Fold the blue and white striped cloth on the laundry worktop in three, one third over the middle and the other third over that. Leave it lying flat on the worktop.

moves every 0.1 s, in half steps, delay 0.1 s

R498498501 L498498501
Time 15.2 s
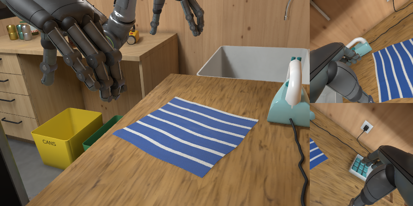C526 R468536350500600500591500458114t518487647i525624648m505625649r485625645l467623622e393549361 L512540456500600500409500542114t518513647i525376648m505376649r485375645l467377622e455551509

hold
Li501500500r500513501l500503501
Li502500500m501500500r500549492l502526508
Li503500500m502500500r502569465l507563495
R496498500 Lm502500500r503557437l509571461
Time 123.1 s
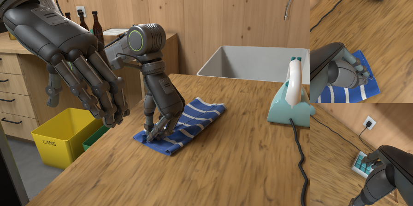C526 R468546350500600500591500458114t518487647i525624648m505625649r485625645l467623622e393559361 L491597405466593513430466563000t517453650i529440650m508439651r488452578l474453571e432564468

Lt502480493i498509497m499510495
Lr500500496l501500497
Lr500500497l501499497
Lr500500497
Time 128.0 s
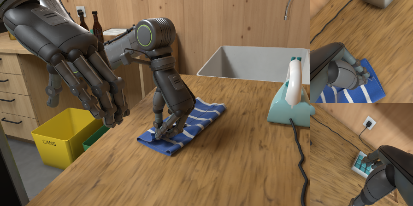C526 R468546350500600500591500458114t518487647i525624648m505625649r485625645l467623622e393559361 L499594399468594514432467565000t517452649i529442649m508441650r488449567l474451561e440557466

L525508486497504499500
hold
L504500500
hold
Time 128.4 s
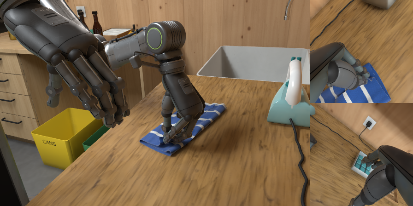C526 R468546350500600500591500458114t518487647i525624648m505625649r485625645l467623622e393559361 L503595397469594514433467567000t517452649i529442649m508441650r488449567l474451561e443554466

hold
hold
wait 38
L500498500493500494500t502482494i497506498m498508496
L503496496488500488500t502491496i499498500m499500497r500500502l501501502
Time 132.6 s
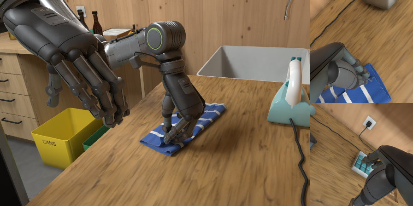C526 R468546350500600500591500458114t518487647i525624648m505625649r485625645l467623622e393559361 L503595397469594513433469567000t517452649i529442649m508440650r488449567l474451561e443555466

L502496495483502482500t501508499i500485501m500486499r500501505l500501504
L501496493482504480500t501521500i501478501m500481500r500501507l501503507
L501498493481506478500t501523500i500476500m500480500r500501505l501502507
L502496490481506478500t500514500i499486499m500487500
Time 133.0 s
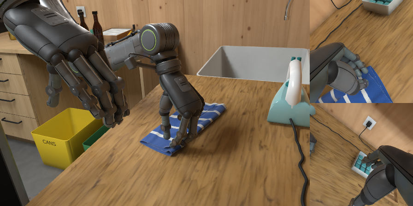C526 R468546350500600500591500458114t518487647i525624648m505625649r485625645l467623622e393559361 L504595396479598504431482570030t518469649i530421650m508422649r488451574l475454568e438560468

L503498488482508480500r500500502l500500502
L504498485483508482500r500500502l500500502
L507496481488508488500r500500502
L510494478492508493500r500500502
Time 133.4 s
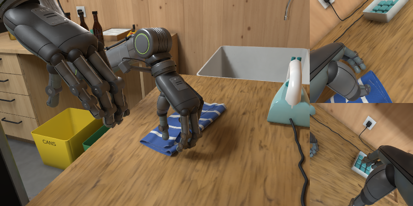C526 R468546350500600500591500458114t518487647i525624648m505625649r485625645l467623622e393559361 L505595392489599496433496574040t518473648i528415649m508415649r488451576l475454571e434564469

L513484481496508497500r500501502
L515472491497510499500
L519456518499510498500
L524446551501510497500
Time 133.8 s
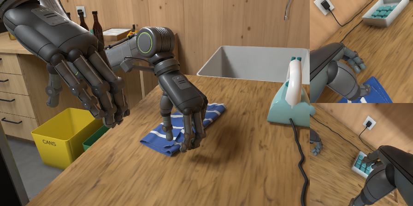C526 R468546350500600500591500458114t518487647i525624648m505625649r485625645l467623622e393559361 L508591390491599495437498578040t518473648i528415649m508415649r488452578l475454571e438561469

L531448585505510496500
L536456611504510494500
L539468627505510496500
L543478635505510496500
